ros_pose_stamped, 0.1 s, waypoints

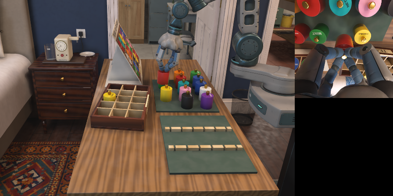R 540 -141 144, 21 0 -98, 69 70 15, 9, tips 0 -14 156, 15 0 156, 0 14 156, -13 0 156. Base. Camera 684 1111 585, -5 -90 -43, -100 4 2
pose: {position: {x: 0.5402, y: -0.1415, z: 0.1439}, orientation: {x: 0.383, y: 0.918, z: 0.039, w: 0.097}}
gripper: {position: 0.0087}
thumb: {thumb_x: 0.0000, thumb_y: -0.0139, thumb_z: 0.1562}
index: {index_x: 0.0146, index_y: 0.0000, index_z: 0.1559}
middle: {middle_x: 0.0000, middle_y: 0.0138, middle_z: 0.1557}
ring: {ring_x: -0.0131, ring_y: 0.0000, ring_z: 0.1561}
base: {forward: 0.0000, left: 0.0000, turn_left: 0.000}

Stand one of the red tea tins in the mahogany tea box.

pose: {position: {x: 0.6031, y: -0.0687, z: 0.1509}, orientation: {x: 0.383, y: 0.918, z: 0.037, w: 0.097}}
gripper: {position: 0.0000}
thumb: {thumb_x: 0.0000, thumb_y: -0.0050, thumb_z: 0.1511}
index: {index_x: -0.0003, index_y: 0.0000, index_z: 0.1479}
middle: {middle_x: 0.0000, middle_y: 0.0008, middle_z: 0.1487}
ring: {ring_x: 0.0009, ring_y: 0.0000, ring_z: 0.1481}
base: {forward: 0.0000, left: 0.0000, turn_left: 0.001}
